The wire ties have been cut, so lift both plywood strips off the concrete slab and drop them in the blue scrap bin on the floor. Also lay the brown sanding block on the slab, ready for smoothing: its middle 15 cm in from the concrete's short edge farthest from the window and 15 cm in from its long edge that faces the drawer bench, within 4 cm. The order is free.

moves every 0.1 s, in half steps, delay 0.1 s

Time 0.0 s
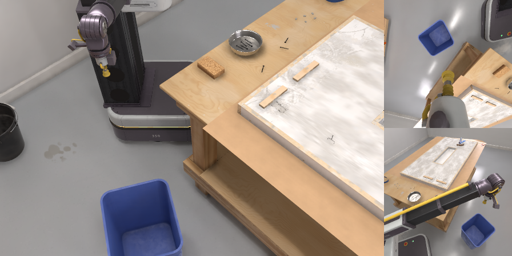C552 R416753501500600501505499600040e418712524

hold
R504502504500498500500
R512504511500496500500
R519508521500494500500
R526512531500490500500
R539518543500486500500
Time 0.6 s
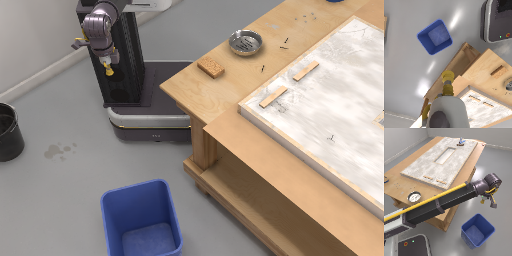C552 R420755505500600501500499600040e422714528

R550522551500482500500
R559526563500480500500
R564528569500478500500
R566530572500476500500
R565530571500476500500
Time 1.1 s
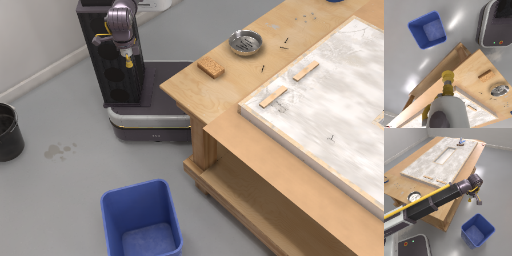C552 R436762522500600500480500598040e436721545

R565530571501476499500
R568530571501476499500
R569534572500474500500
R568534571500476500500
R566536569500476500500
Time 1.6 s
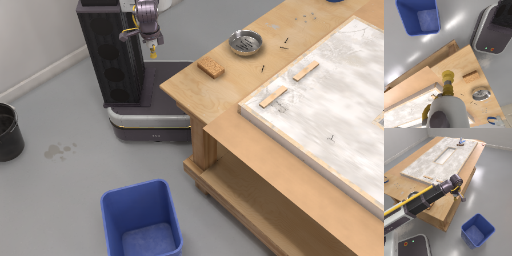C552 R454771541499600501458499591040e452729564

R568538571500476500500
R568540568501476499500
R565540565501476499500
R563544564499476499500
R562546565499476499500
